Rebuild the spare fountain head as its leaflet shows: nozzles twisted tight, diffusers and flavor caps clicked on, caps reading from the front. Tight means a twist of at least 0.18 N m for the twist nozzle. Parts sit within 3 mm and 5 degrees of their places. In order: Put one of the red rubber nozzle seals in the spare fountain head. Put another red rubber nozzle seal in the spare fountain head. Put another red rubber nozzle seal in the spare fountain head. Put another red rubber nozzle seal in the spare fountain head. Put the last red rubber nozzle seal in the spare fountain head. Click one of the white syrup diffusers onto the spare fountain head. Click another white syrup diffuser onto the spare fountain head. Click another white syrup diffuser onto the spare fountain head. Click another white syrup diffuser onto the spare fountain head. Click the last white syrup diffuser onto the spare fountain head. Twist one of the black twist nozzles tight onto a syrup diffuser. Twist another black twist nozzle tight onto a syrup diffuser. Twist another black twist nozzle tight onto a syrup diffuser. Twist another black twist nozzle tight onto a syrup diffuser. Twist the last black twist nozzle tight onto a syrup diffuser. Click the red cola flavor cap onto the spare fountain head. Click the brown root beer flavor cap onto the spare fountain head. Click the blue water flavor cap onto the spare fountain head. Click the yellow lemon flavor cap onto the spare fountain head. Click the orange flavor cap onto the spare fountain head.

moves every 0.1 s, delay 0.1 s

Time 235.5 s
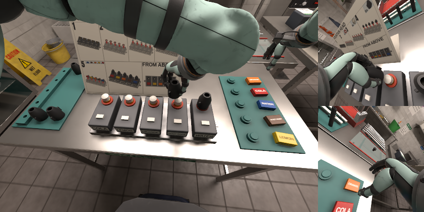C554 R604572354500600500534500594059t513503605i518575605m504575605e619530260 L514567314499600500562500422031t513485604i518442605m503441605e458499287 E505537

L506504497t502476494i499513497e510498496
L501503498501500499500t501478495i499512497m500511497e506501499
L499503499t501481496i499510498m500509497e503500499
Lt501486497i500507498m500508498e503500499
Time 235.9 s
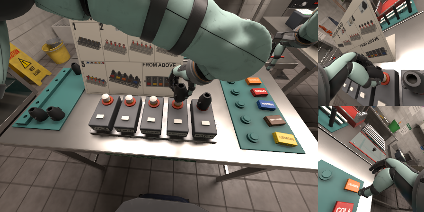C554 R604572354500600500534500594059t513503605i518575605m504575605e619530260 L516569314500600500562500422031t513485604i518442605m503441605e461498285 E505537

Lt500489498i500504499m501506498
Lt500492499i500503499
Lt500493499i499502499m501505498
Lt500488498i499505499m500507498
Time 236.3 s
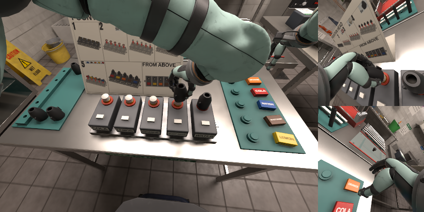C554 R604572354500600500534500594059t513503605i518575605m504575605e619530260 L516569314500600501562500422032t513486605i518442605m503441605e462497285 E505537

Lt501482497i499508499m500508498
Lt502476494i499513497m500510497
L498499499t502475493m501511496
L497499499t501479495i500511497m501510497
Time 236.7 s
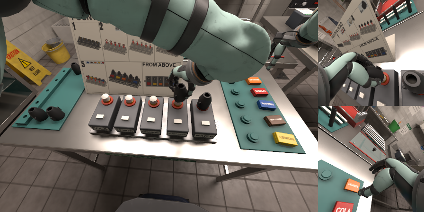C554 R604572354500600500534500594059t513503605i518575605m504575605e619530260 L516569314500600501562500422031t513485604i517442605m503441606e461498285 E505537

Lt500484497i500509498m501509497
Lt500487498i500507499m501508498
Lt499490499i499504499m500507498
Lt499492499i499503499m500506498
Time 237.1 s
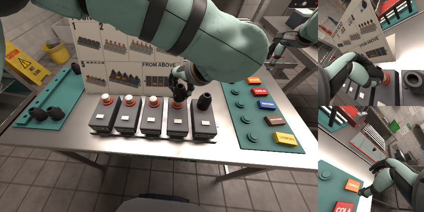C554 R604572354500600500534500594059t513503605i518575605m504575605e619530260 L515569314500600501562500422032t513486605i518442606m503441606e461497285 E505537

L499499499t499495499i500501499m500505498
L498501499t500495499m501504499e503500499
L498503500t500494499e504499498
L498505499t500488498i499504499m501505498e505501499
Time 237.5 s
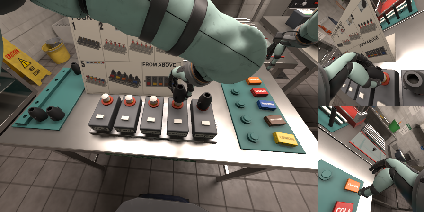C554 R604572354500600500534500594059t513503605i518575605m504575605e619530260 L515570314500600500562500422033t513487605i518441605m503441606e462497284 E505537

L499506499t501480496i499509498m500508497e504503501
L499506499t502471492i499515496m500512496
L499506499t502471492
L499506499t502473492
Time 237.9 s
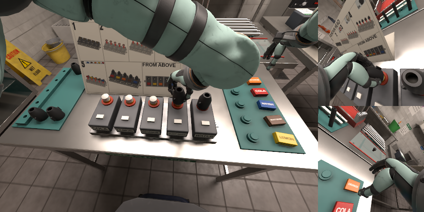C554 R604572354500600500534500594059t513503605i518575605m504575605e619530260 L515574314500600501562500422030t513485604i518442605m503441606e463498285 E505537

L499505499t501477494i499512497m501511496
L499505499t501482496i499509498m501509497e501509506
L499504499t500487498i499507499m501508498e499510507
L498503499t500490498i500504499m501507498
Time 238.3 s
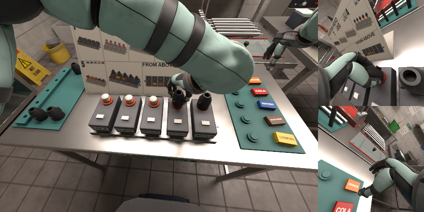C554 R604572354500600500534500594059t513503605i518575605m504575605e619530260 L515576314500600500562500422031t513485605i518442605m503440606e463500286 E505537

L498502499t500493499i500503499m500506498
Lt499494499i500502499
L499500499500505500500t499493499
L499500499500515500500t499488498i500505499m501506498
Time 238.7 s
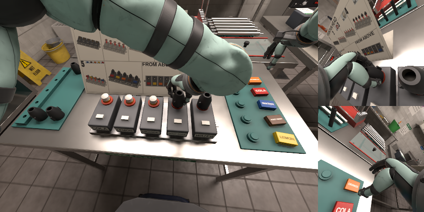C554 R604571354500600500534500594059t513503605i518575605m504575605e619530260 L515577314500600501560501420032t513486605i518441605m503441605e462500287 E505537

L499500498500526500500t500481496i499509498m501508497
L499500498500535500500t501472492i499514496m501511496
L500500498499541500500t501471492i499515496
L499500497500543500500t500473492
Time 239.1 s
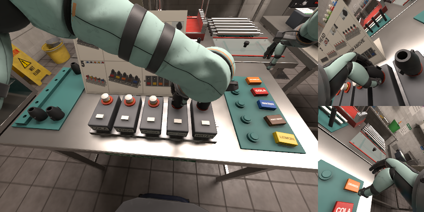C554 R604571354500600500534500594059t513503605i518575605m504575605e619530260 L516577314500600500515500401030t514485604i518442605m503441605e449505293 E505537

L499500497500543499500t500475493i500513496
L499500498500543500500t499478495i499512497m500510497
L499500498500544500500t498483497i499509498m500509498
L498500498500544499500t498487498i499506499m501508498
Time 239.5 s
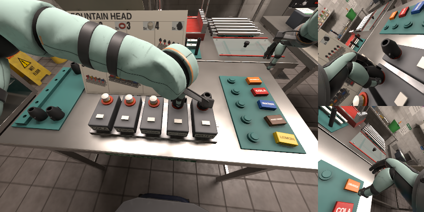C554 R604571354500600500534500594059t513503605i518575605m504575605e620530260 L516577313500600500451500413031t514485604i518442605m503441605e431518297 E505537

L498500498500543499500t498490498i500504499m501507498
L498500498500543500500t498493499i500503500m501506499
L498500498500543500500t497494499i500502500m500505499
L498500498500542499500t498492499i500503500m500506499e492530503
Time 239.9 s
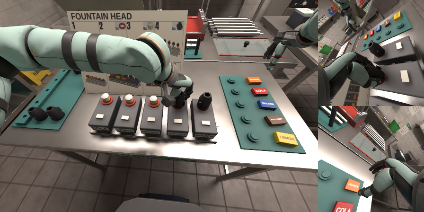C554 R604571354500600500534500594059t513503605i518575605m504575605e620530260 L516577312500600500408500460032t513486605i518441606m503440606e421529298 E505537

L497500499499543500500t498489498i500505499m501507498
L497500499499543500500m501507498
L498501499500543500500t498491499
L498500499500543500500i499504499m500507498
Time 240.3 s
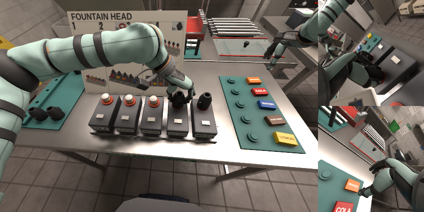C554 R604571354500600500534500594059t513503605i518575605m504575605e620530260 L515577312500600500403500524032t513485605i518441606m504440606e424540300 E505537

L498500500499539500500
L498500500500531500500t499489498i499504499
L498500500500521500500
Li500505499m501507498
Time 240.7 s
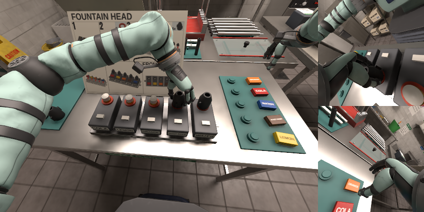C554 R604571354500600500534500594059t513503605i518575605m504575605e620530260 L515578312500600499424501565032t513485605i518441605m503440606e433543302 E505537

Lt499488498m501508498
Lt499486497i500507498m501508497
hold
Lt499493499i500503499m500504499
L499499499t500501500i500499500m500500501
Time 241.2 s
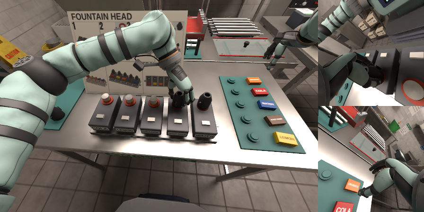C554 R604571354500600500534500594059t513503605i518575605m504575605e620530260 L515577312500600499425500566034t513487605i518440605m504439606e433543302 E505537

L499498499m500499500
Lt500502500i500498500m500498500
Lt500502500i500498500m500498499
Lt500503500i500497500m500497500
L499498500500497500500t500507500i500490500m500491500
L499498500500489500500t500512500i499485500m500486500
L499499500501480499500i499486500m500487500
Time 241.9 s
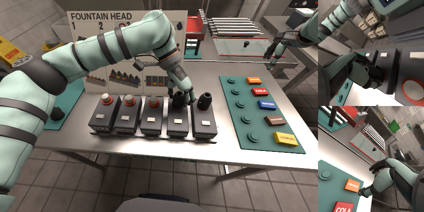C554 R604571354500600500534500594059t513503605i518575605m504575605e620530260 L515577312500600499422500563045t513491605i518434605m504433606e432543302 E505537

L499499500501473499500t500506500
L499498500500473499500t500501500i500497500
L499498500500477499500
L499499500500485500500
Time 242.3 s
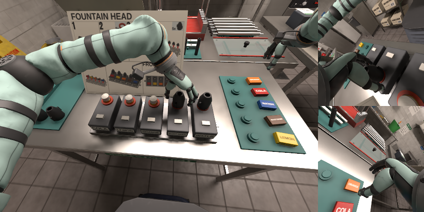C554 R604571354500600500534500594059t513503605i518575605m504575605e620530260 L515577313500600500404500530063t513499605i518423605m504423606e424541300 E505537

L499498500500494500500
hold
hold
hold
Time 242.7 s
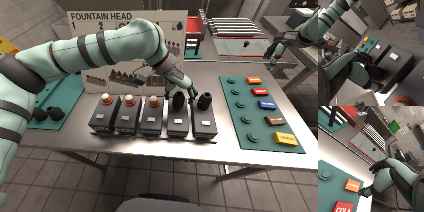C554 R604571354500600500534500594059t513503605i518575605m504575605e620530260 L515577313500600500402500520063t513498605i518423605m504423606e423540300 E505537

L499499498t500495500i500505500m500505500
L499500498t500490500i500511500m500511500
L499500499t500489500i500511500m500512500
Lt500489500i500511500m500512500
Lt500490500i500505500m500506500
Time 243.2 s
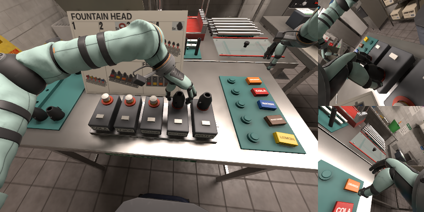C554 R604571354500600500534500594059t513503605i518575605m504575605e620530260 L515578313500600500402500521041t513488605i518434606m504434606e423540300 E505537

L499498499500501500500t500497500i500505500m500506500
L499498499500507500500t500502500i500501500m500501500
L499499499500516500500t501486497i500511498m500506498
L499499499500524500500t502470490i499521494m500510496
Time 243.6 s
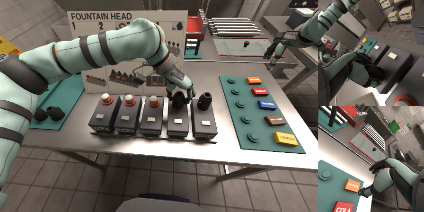C554 R604571354500600500534500594059t513503605i518575605m504575605e620530260 L515578313500600500405500532035t513485605i518437606m503438606e425542300 E505537

L499499499500531500500t504460483i499528490m500515494
L499499498500533500500t504463484
L499498498500532500500i500528490m501515495
L499498498500527501500t503467487i500525492m502513496
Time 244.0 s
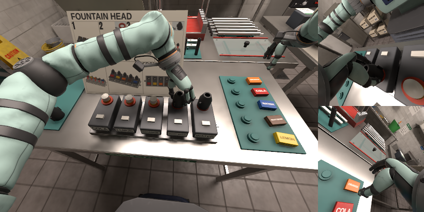C554 R604571354500600500534500594059t513503605i518575605m504575605e620530260 L515578313501600499431501572030t514482604i518438605m502440605e435544302 E505537

L499498498501521501500t501473491i499521494m502511497e520495500
L497498497501512500500t497480494i496516496m501507498
Lt494486497i499512498m501504499
Lt492490497i500509498m501503499
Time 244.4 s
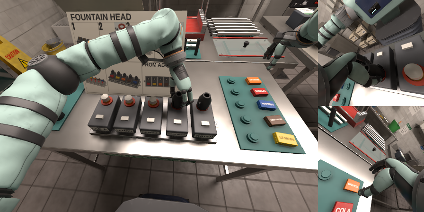C554 R604572354500600500534500594059t513503605i518575605m504575605e619530260 L515578313500600500446501584030t518483604i517438605m502442605e440543302 E505537

Lt492493499i500508499m501502500
Lt494495499i500505499m501501500
Lt499498500i500502500m500501500
L498498499t503499500i500499500m500500499
Lt503500500i500499500m500499500
L498496499t502501500i500498500m500498500
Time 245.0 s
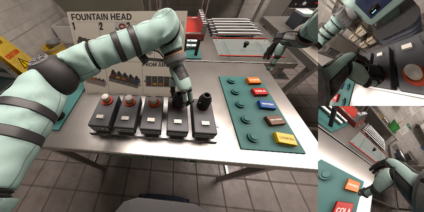C554 R604572354500600500534500594059t513503605i518575605m504575605e619530260 L515578313500600500446501584034t517485605i517436606m502440605e440543302 E505537

L498486498t501502500i500498500m500498500
L498476498t500506500i500495500m500494500
L496473499t498509500i501490500m501488499
L491476499500499500500t496512500i501487500m501484500e499498500
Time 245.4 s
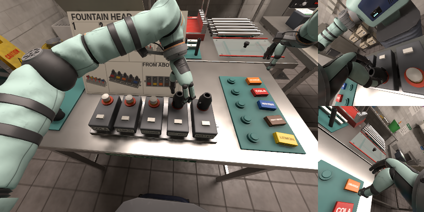C554 R604572354500600500534500594059t513503605i518575605m504575605e620530260 L515570313500600500446500584045t517490605i517431606m502433606e441538302 E505537

L476484499500496500500i501491500m501489500e481507499
L461493499500492500500
L455498498499487500500t498502500
L456500497499483500500
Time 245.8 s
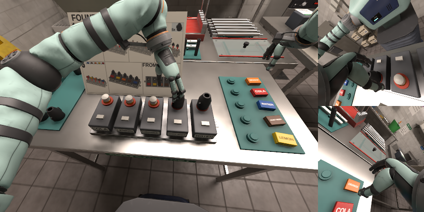C554 R604572354500600500534500594059t513503605i518575605m504575605e619530260 L501566313500600500437500577063t514499605i518423606m503423606e426541300 E505537

L458500498500481500500
L459501498499481501500
L460502498499482501500
L460502499499482500500
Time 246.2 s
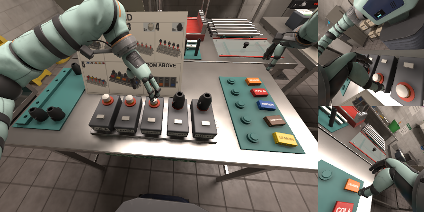C554 R605572354500600500534500594059t513503605i518575605m504575605e620530260 L483567312500600500417500556064t513499605i518422606m503423606e405542292 E505537

L460501499499482500500
L460501498500482500500
L460501498500482500500
L460501498499482500500
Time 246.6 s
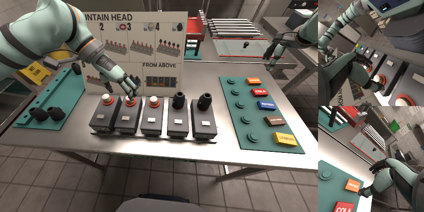C554 R605572354500600500534500594059t513503605i518575605m504575605e620530260 L465568312501600500405501531063t513499605i518422606m503423606e388540279 E505537

L460501499499482500500
L460502499500482501500
L460502499500481501500
L461501498500482500500
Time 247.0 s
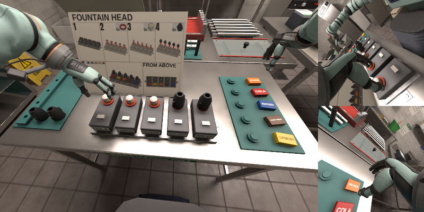C554 R605572354500600500534500594059t513503605i518575605m504575605e620530260 L448570312500600500400500502064t513499605i518422606m503423606e376535262 E505537

L461501498500482500500
L461501498500482501500
L460501498500482501500
L460501498500482500500
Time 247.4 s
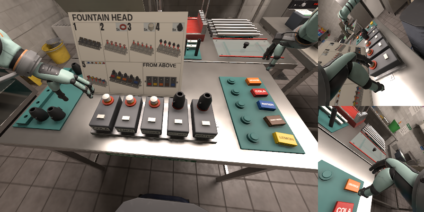C554 R605572354500600500534500594059t513503605i518575605m504575605e620530261 L430571312501600500403500475064t513499605i518422606m503423606e372524244 E505537

L460501498500482500500
L460501498500481501500
L461501498500481501500e504486479
L461501498500482500500
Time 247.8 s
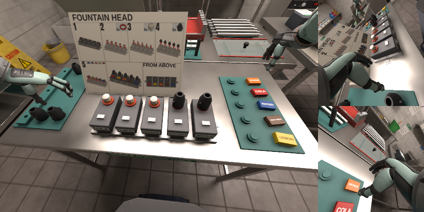C554 R605572354500600500534500594059t513503605i518575605m504575605e620530261 L413572311501600500415500448064t513499605i518422606m503423606e374514232 E505537

L460502498500482500500
L459503498500482501500
L458506498500485501500e498503491
L460508498500489501500e495509495
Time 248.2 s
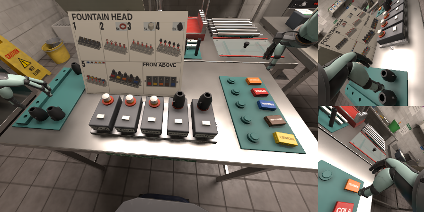C554 R605572354500600500534500594059t513503605i518575605m504575605e620530261 L395574311501600500431501428064t513499605i518422606m503423606e375511225 E505537

L470510498500494501500e496507500
L482510498e497507503
L493508499e497507504
L500505499e497506504
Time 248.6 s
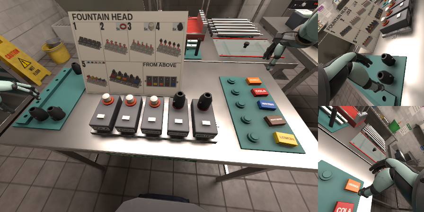C554 R605571354500600500534500594059t513503605i518575605m504575605e620530261 L386578311501600500435500424064t513499605i518422606m503423606e374514224 E505537

L501502499
L501501499
hold
hold
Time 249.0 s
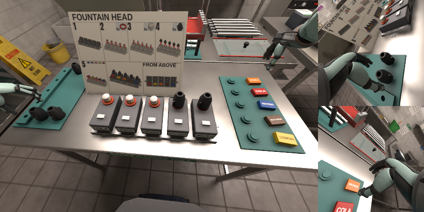C554 R605572354500600500534500594059t513503605i518575605m504575605e620530261 L386580311500600500435500424064t513499605i518422606m503423606e373515225 E505537

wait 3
L501498498
hold
L501498499
hold
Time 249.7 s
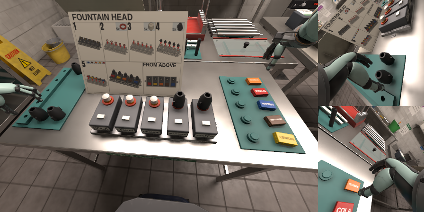C554 R605572354500600500534500594059t513503605i518575605m504575605e620530261 L386580311500600500435500424064t513499605i518422606m503423606e374515225 E505537

hold
L501509499
L502520499
L501523499
L501521499
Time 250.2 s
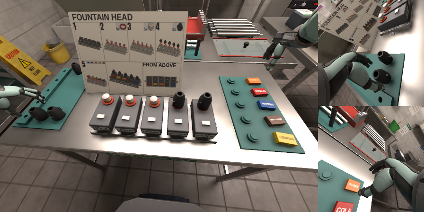C554 R605572354500600500534500594059t513503605i518575605m504575605e620530261 L386586311500600500435500424064t513499605i518422606m503423606e373516227 E505537

L501515499
L500508499
hold
hold
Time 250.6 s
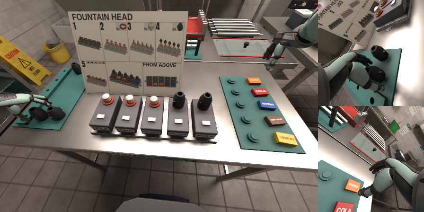C554 R605572354500600500534500594059t513503605i518575605m504575605e620530261 L386592311500600500435500424064t513499605i518422606m503423606e372517228 E505537

hold
L501499499t500496500i500504500m500505500
Lt500490500i500509500m500511500
L500499499t500490500i500510500m500512500
Lt500490500i500510500m500512500
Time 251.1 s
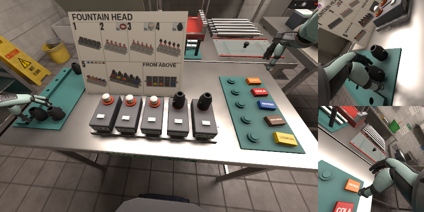C554 R605572354500600500534500594059t513503605i518575605m504575605e620530261 L387592311500600500435500424052t513493605i518428606m503429606e372517228 E505537

Lt500490500i500510500m500506500
Lt500492500i500505500m500506500
Lt500498500i500505500
L500497499t500494499i500507499m500503499
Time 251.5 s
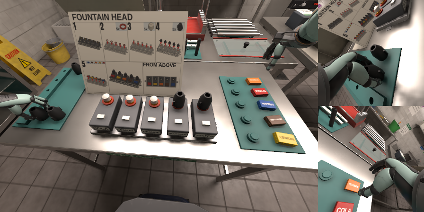C554 R605572354500600500534500594059t513503605i518575605m504575605e620530261 L386592311500600500435500424035t513485605i518437606m503438606e372517228 E505537

L500487499t502478494i499517495m501508497
L501474499t502471491i499519494m501509497
L502463499t502475492i499516495m500507497
L506457501500499500500t503475492i499518495m500509497
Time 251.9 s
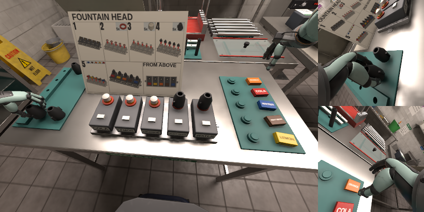C554 R605572354500600500534500594059t513503605i518575605m504575605e620530260 L387585311500600500435500424031t512484605i518439605m504440605e373515225 E505537

L520464507500496499500t503475493m500509498
L536475513500494499500t503474493i499519495m501509498
L546484516500491500500t503474492m501509498
L551490516500489500500t503477494i500517496m501508498
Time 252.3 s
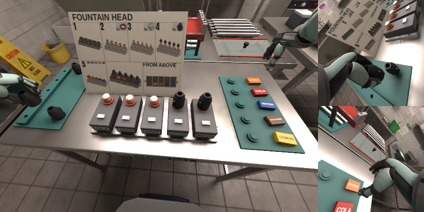C554 R605572354500600500534500594059t513503605i518575605m504575605e620530261 L398572315500600500440500420031t512484604i517439605m503440605e374514228 E505537

L554492512501488499500t502482496i500513497m500506498
L555494508501488499500t502486498i500510498m500505499
L556495504500488499500t501490498i499508498m500503499
L556495502500488499500t501492499i499506499m500502500
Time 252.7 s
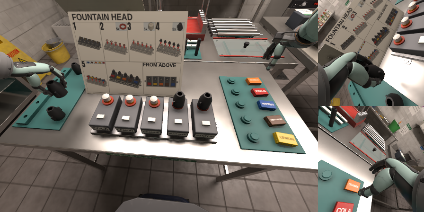C554 R605572354500600500534500594059t513503605i518575605m504575605e620530261 L421569320499600499456499410032t513485605i518439606m503440605e373519239 E505537

L555495500501487499500t501493499i499505499e502535550
L555495498501487499500t501489498i500507498m500503499
L556494496500487499500t502483496i500511497m500505498
L555495494500487499500t502478495i500514497m501506498
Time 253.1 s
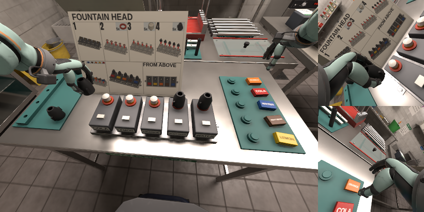C554 R605572354500600500534500594059t513503605i518575605m504575605e620530260 L445567321500600500474500404033t513485604i518439605m503440605e377533263 E505537

L555496493500488500500t503473493i499517496m501508498
L555496493500488500500t503472491i499519494m501509497
L555496493501488500500t503473492i498518494m500508497
L554496492501488500500t502478494i499516495
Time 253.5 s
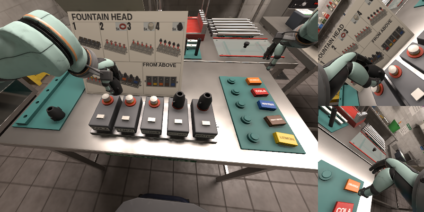C554 R605572354500600500534500594059t513503605i518575605m504575605e620530260 L470566318500600500492500400031t513484604i519439606m504441605e397532286 E505537

L551497493500490499500t502481495i499514496m500506498
L546499494500492499500t502484497i499512498m500504499
L533502495t502486497i499510498
L520504496t501488498i499509499m500503500
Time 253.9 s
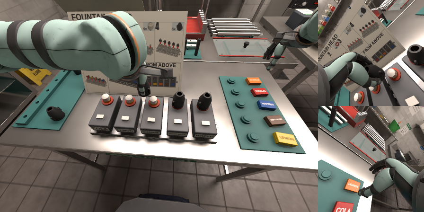C554 R604572354500600500534500594059t513503605i518575605m504575605e619530260 L491566316499600500506500400032t513485605i518439606m503441605e419524296 E505537

L508504497500500499500t501489498i500508498m501502499
L501504498
L499503499t500490498
L499501499t501486497i499510498m500504499
